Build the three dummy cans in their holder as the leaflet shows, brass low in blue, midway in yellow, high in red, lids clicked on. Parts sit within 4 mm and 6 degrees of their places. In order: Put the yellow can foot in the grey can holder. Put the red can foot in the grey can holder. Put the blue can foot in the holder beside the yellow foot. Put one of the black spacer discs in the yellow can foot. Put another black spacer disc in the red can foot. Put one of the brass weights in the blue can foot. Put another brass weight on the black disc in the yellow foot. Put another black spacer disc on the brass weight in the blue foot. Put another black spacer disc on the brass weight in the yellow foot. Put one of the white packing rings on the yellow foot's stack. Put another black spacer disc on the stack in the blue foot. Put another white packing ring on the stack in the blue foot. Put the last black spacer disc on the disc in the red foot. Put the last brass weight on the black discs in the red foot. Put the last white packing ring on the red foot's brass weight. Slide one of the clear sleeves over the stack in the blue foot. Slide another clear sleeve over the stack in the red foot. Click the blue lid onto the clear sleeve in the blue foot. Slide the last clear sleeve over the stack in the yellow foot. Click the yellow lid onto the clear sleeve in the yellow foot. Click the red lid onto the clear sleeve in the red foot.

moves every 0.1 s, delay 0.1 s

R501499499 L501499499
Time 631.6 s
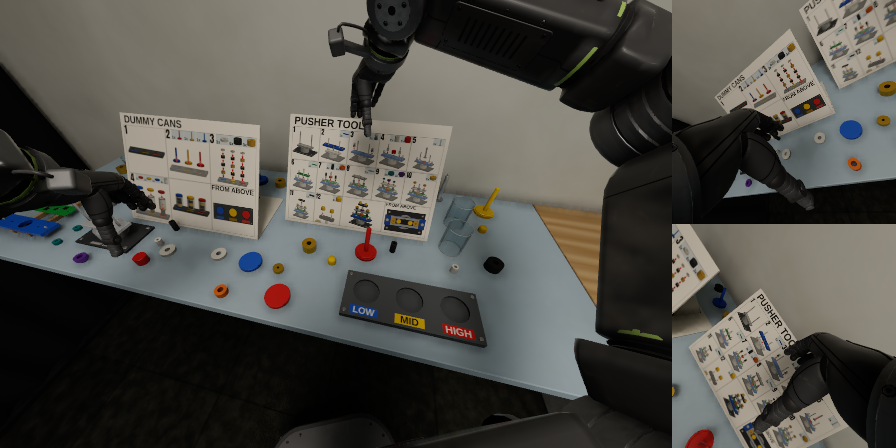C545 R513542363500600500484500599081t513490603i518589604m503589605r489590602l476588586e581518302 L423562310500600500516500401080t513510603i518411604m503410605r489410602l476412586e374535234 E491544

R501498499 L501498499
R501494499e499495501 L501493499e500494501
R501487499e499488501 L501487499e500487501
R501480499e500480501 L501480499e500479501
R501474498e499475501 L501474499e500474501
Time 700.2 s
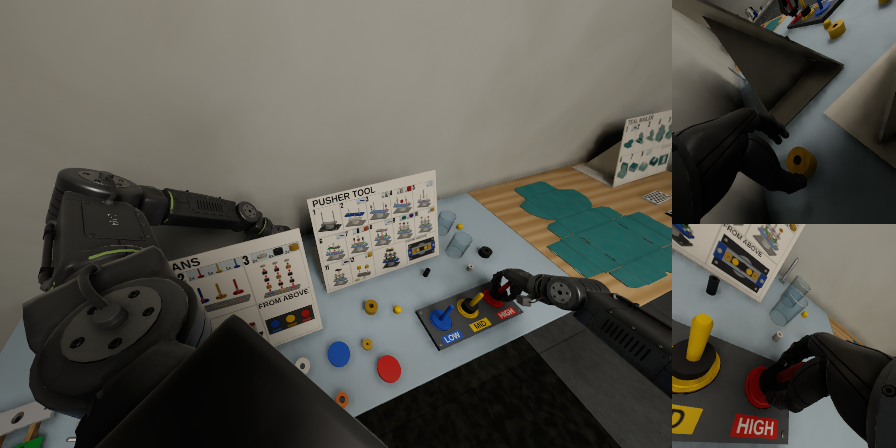C546 R619653325500600500500500600031t513517604i520561605m505560605r492536547l482535543e612578234 L459655364500600500403500474052t513493605i520428605m505428605r492466555l482467549e405560315 E535546

R500507498t500510498i499494498m500496499
R500503498i499494499
hold
hold
Rt500505500i500497500m500498500 L500505499t500496500i500505500m500505500e503505501
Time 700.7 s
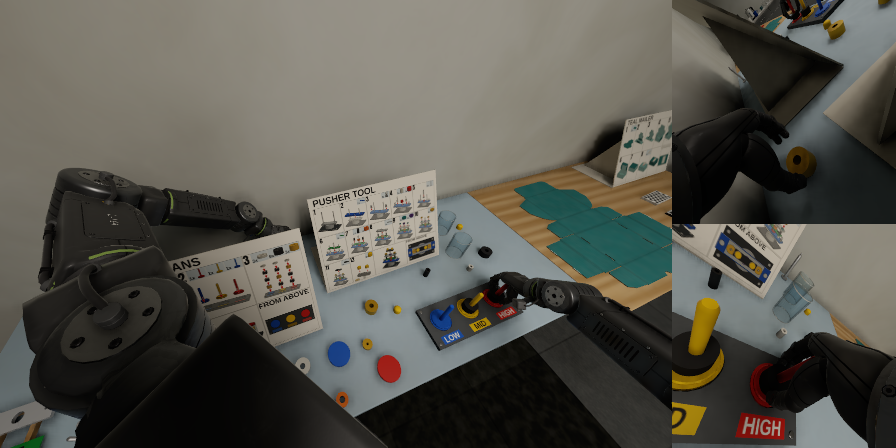C546 R619656325500600500501500600031t513517604i520561605m505560605r492536547l482535543e611581235 L459655364500600500403500474052t513493605i520428605m505428605r492466555l482467549e405560316 E535546

R500499499t501500500i500500499m500499500 L500511499e505508504
R500498499t500499500i500501500m500501500 L500514498i500505500m500505500e506509505
R500497498t500499500i500502500m500502500 L500513499t499496500i500505500m500505500e505508503
R500492498t500498500i500502500m500503500e502494500 L500509498t499496500i500505500m500505500e504506503
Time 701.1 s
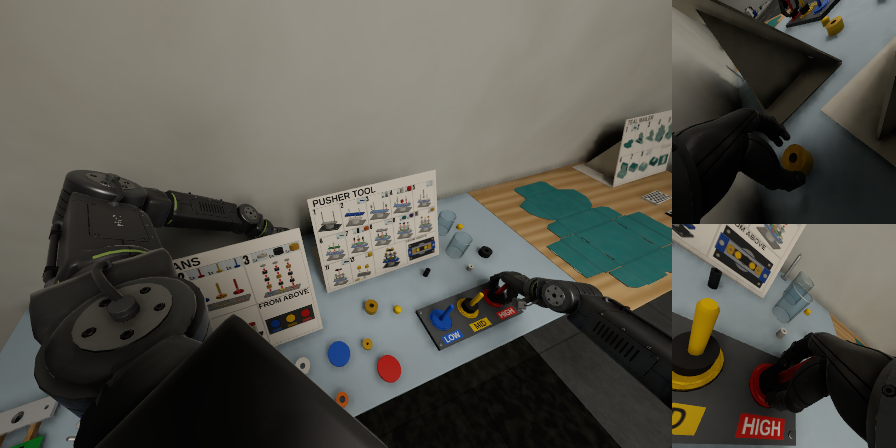C546 R619655326500600500501500600034t513515605i520562605m505561605r492536547l482535543e611581235 L459658364500600500403500474044t513490605i520433605m505433605r492466555l482467549e406562316 E535546

R500486498t500497500i500503500m500503500e504490499 L500505498t500496500i500505500m500505500
R500472498t500492500i500508500m500509500r500498502l500499501e508483496 L500502498t500496500i500505500m500505500
R500460498r500498503l500499504e511478493 Lt500500499i500505500m500505500
R499451499t500496500r500498506e511475492 Li500501500m500505500
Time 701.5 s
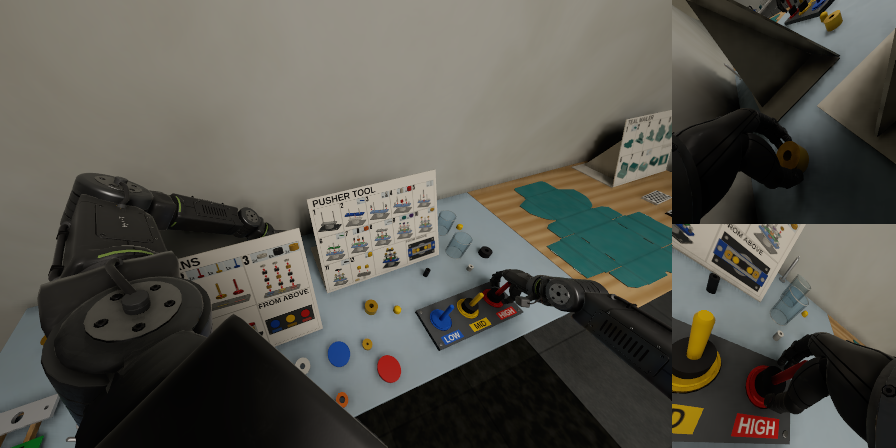C546 R619651325500600500501500600042t513511605i520567605m505566605r492536547l482534543e612577234 L459660364500600500403500474034t512486605i520439605m505439605r492466555l482467549e407564317 E535546

R497451499l500499505e510474493 Lt501494499i499502499m500501499
R487459502 Lt501486499i499504499m500502499r500500498l501499499
R475471504r500500502l501499502 Lt501482497i499507498m500505498l501500498
R459485508r500500502l501500501 Lr500500497l501500498
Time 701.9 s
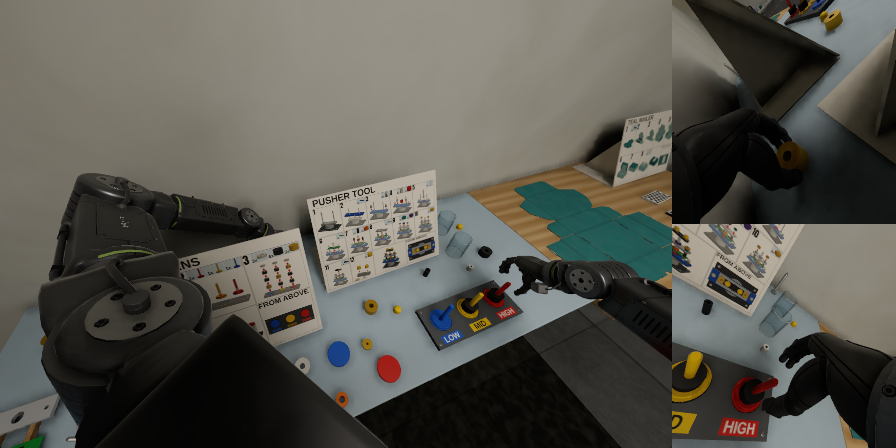C546 R618635326501600500501500600051t513507605i520571605m505571605r492534553l482533548e616568231 L459660364500600500403500474032t513486604i520440605m505441605r492466555l482467549e407564317 E535546

R447497511l500500501 Lt501484497i499509498m500508498l500500498
R439506514l500500501 Lr500500498l500500498
R436510513e485507526 L500499499r500500498l500500498
R435513511e483509527
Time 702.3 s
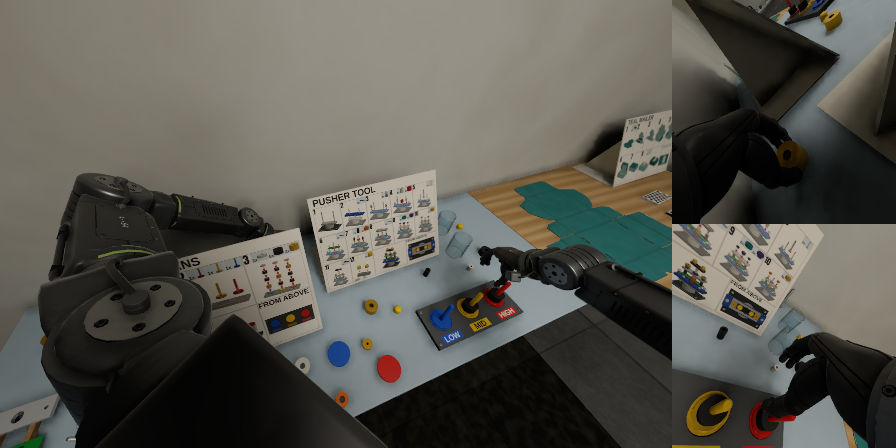C546 R602633330501600500501500600051t513507605i520571605m505571605r492534555l482533550e614567236 L459660364500600500403500474031t512484604i520440605m505441605r492466552l482467547e407564317 E535546

R435514507e482510526 Lr500500498l500499498
R435515503e482515522
R436515498e481518520 Lr500499498
R436514493e482519516
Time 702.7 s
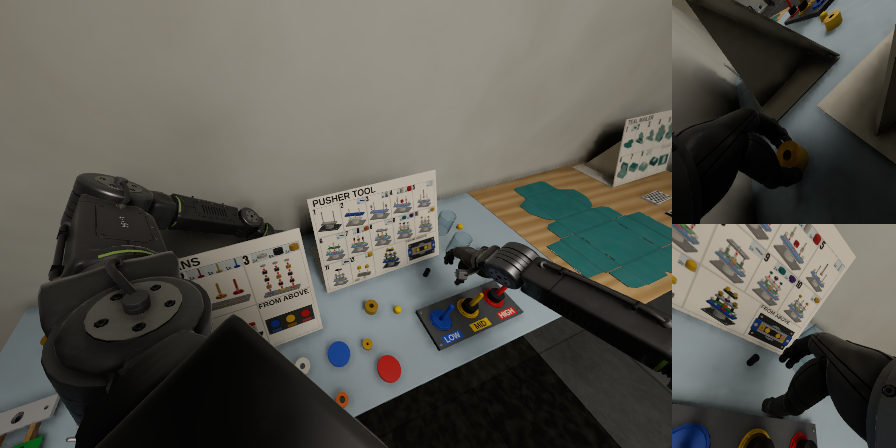C546 R580638333501600500501500600051t513507605i520571605m505571605r492534555l482533550e609570244 L459660364500600500403500474031t512484604i520441605m505441605r492466549l482466544e407564317 E535546

R436515489e480520516
R437515484e480521514 Lr499499499l500499499
R438515480e480521512
R439515476e479522511
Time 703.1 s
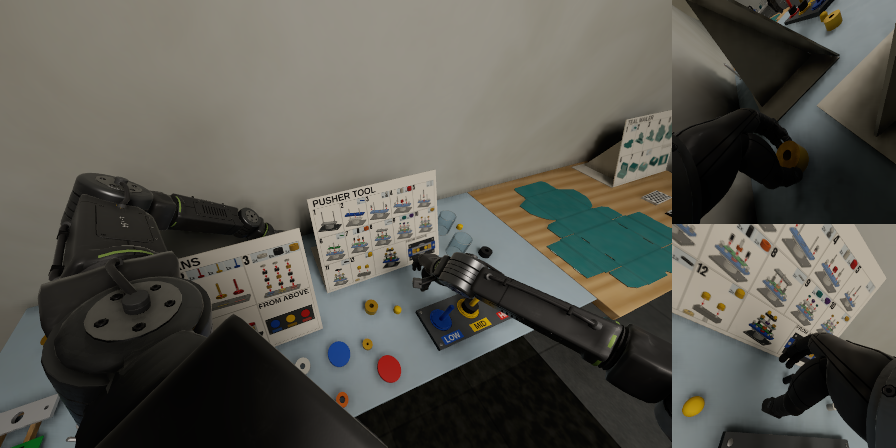C546 R558643331501600500501500600051t513507605i520571605m505571605r492534555l482533550e602577250 L459660364500600500403500474031t512484604i520440605m505441605r492465548l482466544e407564317 E535546

R440516475500499501500e477523511
R444517476e475524510
R451518479e475523509
R464517484e479519506
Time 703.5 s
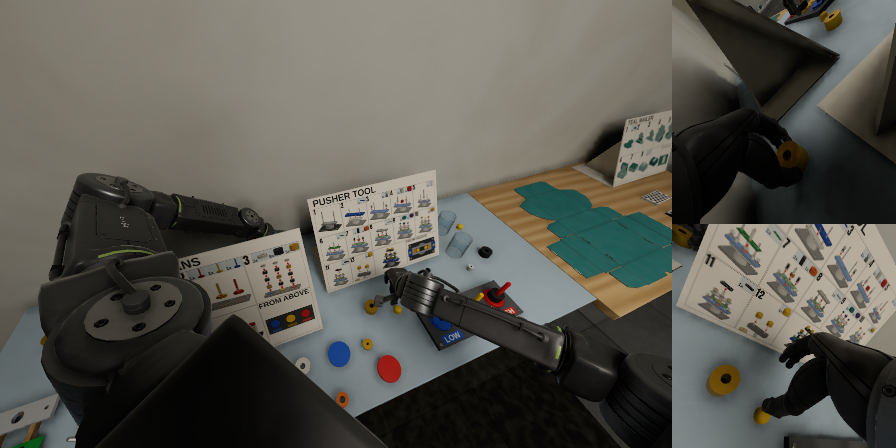C546 R537649323500600500500500600051t513507605i520571605m505571605r492534555l482533550e595585253 L459660364500600500403500474031t512484604i520440605m505441605r491465548l482465543e407564317 E535546

R477515489e485514504
R489510494
hold
hold
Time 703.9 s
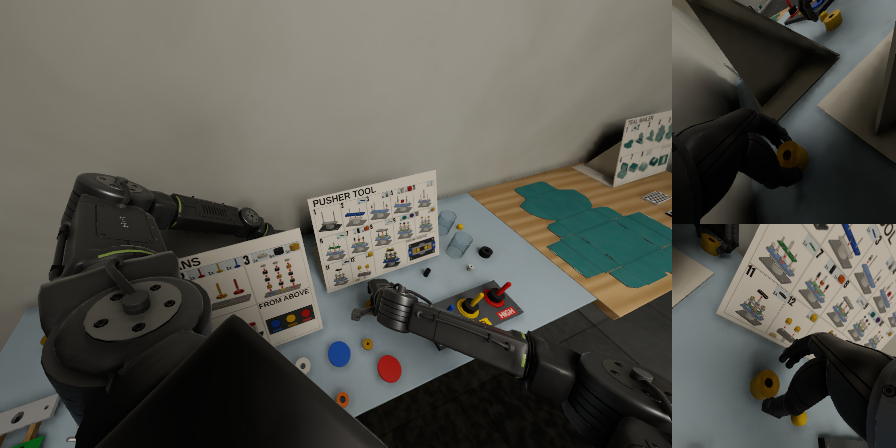C546 R527654319500600500500500600051t513507605i520571605m505571605r492534555l482533550e589590255 L459660364500600500403500474031t512484604i520441605m505441605r491465548l482465543e407564317 E535546

hold
hold
R501506498t500505500i500494500m500495500 L500493499
R501512498 L500486499
R500514498i500495500m500495500 L501472499
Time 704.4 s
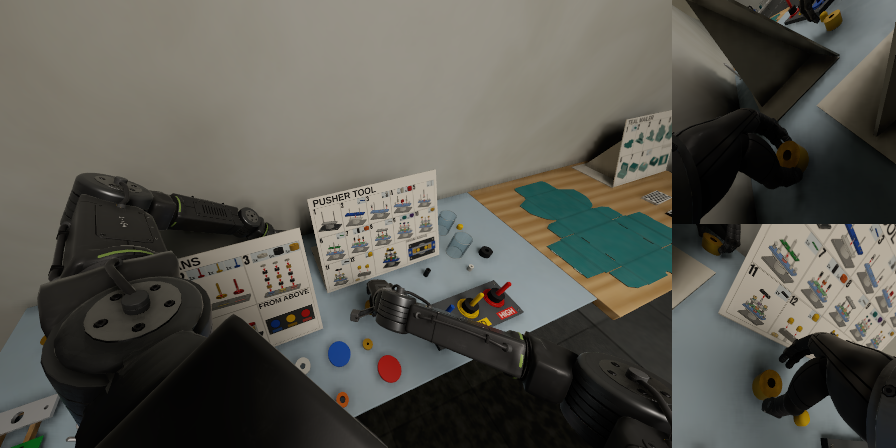C546 R527655319500600500500500600049t513508605i520570605m505570605r492534555l482533550e589591255 L459660364500600500403500474031t512484604i520441605m505441605r491465548l482465543e407563317 E535546

R500512498t500504500i500495500m500495500 L501460498
R500509498t500504500i500495500m500495500 L502450496
R500506498t500504500i500496500m500495500 L502446495
Rt500504500i500496500m500495500 L503446494
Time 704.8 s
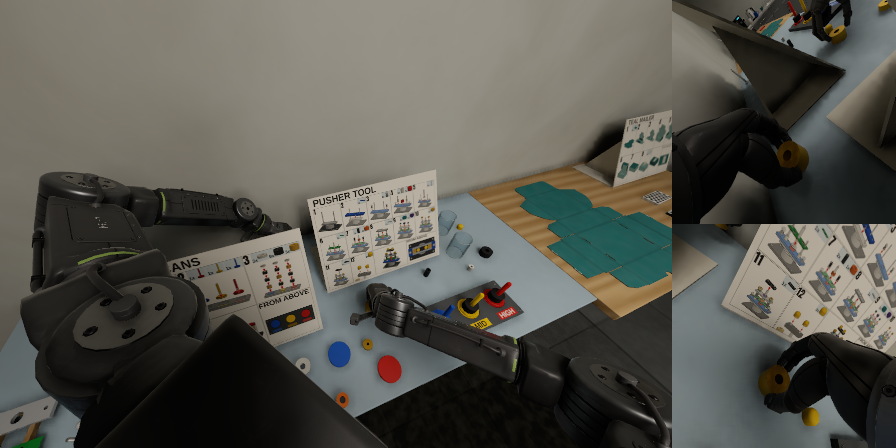C547 R527660318500600500500500600036t513514605i520563605m505563605r492534555l482533550e588593254 L460649363500600500403500474031t512484604i520441605m505441605r491465548l482465543e402559312 E535546

Rt500501500i500501500m500499500 L504446493
R501500499t500505499i500498500m500497499 L505447491
Rt501511498i499496499m500495498r500500498l500500498 L506446490
Rt501516497i499493499m500493498l501500498 L507446488499500499500
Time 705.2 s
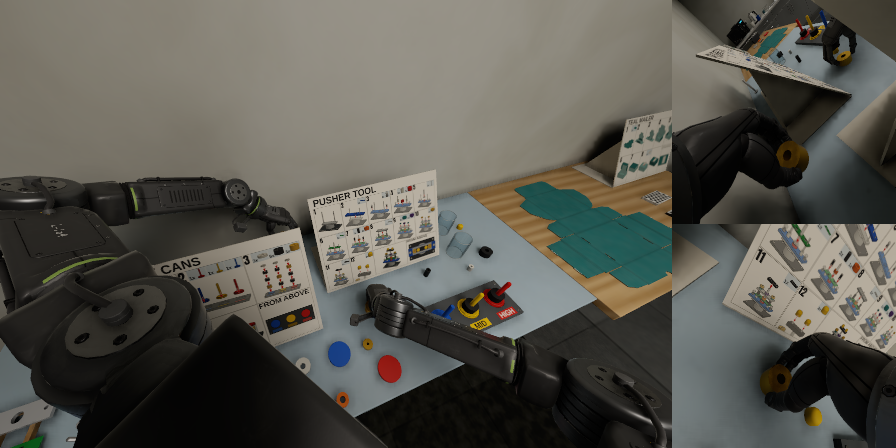C546 R527660319500600500500500600034t513515605i520562605m505561606r492534555l482533550e587594254 L461630362500600500403500474031t512484604i520441605m505441605r491465548l482465543e396556304 E535546

Rr500500497 L508445486498501499500e492498487
Rt501516497i499492499m500492498l501500498 L512442484498501498500e494500489
R500498499r500500498 L519440482498501498500e496500494
R500494499t500515497r500500498l500500498 L530445482498501498500e502499504
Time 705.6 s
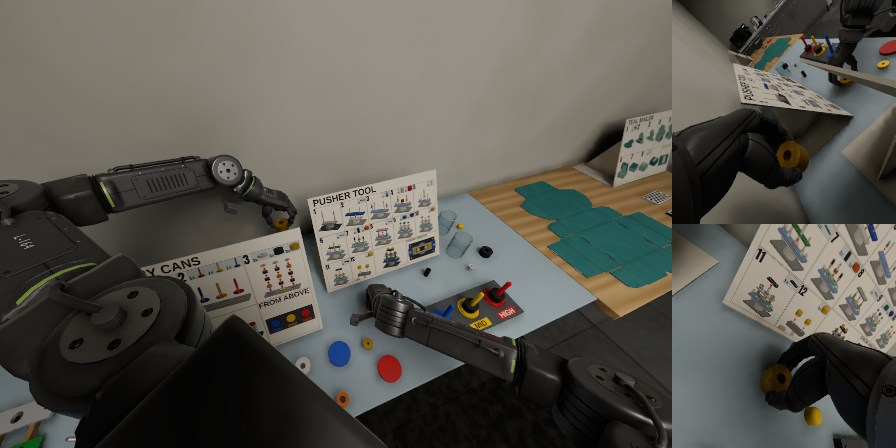C546 R527660319500600500500500600031t513516605i520561605m506561605r492534552l483533548e588594254 L463611358501600499403501474031t512484604i520441605m505441605r491465548l482465543e393554299 E535546

R502486498 L542454482e509499516
R509473497r500500498l500500498 L555470485498501498500
R519463495t501511498i500495499m499494498r500500498e522477497 L563486489
R534459492r500501498l500501498e533471489 L567501492499500499500
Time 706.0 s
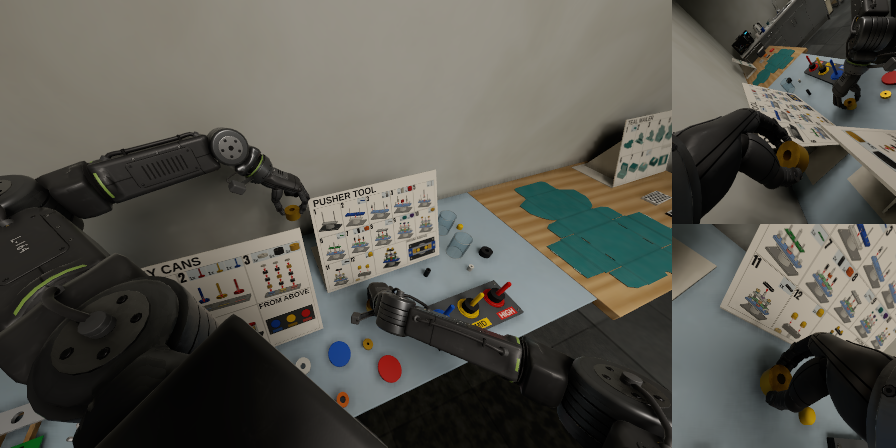C546 R528656318500600500500500600031t512516605i520560605m506561605r492533550l482533545e589592254 L476596352503600498403502475031t512484604i520441605m505441605r491465548l482465543e395554302 E535546

R548461490t501513498i499494499m500493498e540468480 L568511493500499499500
R557465488t501515497m500492498e542469472 L567518492500498499500
R561468486i499493498r499501499l500501499e541469466 L566522490501498500500
R563470486e538469463 L564525487501498500500
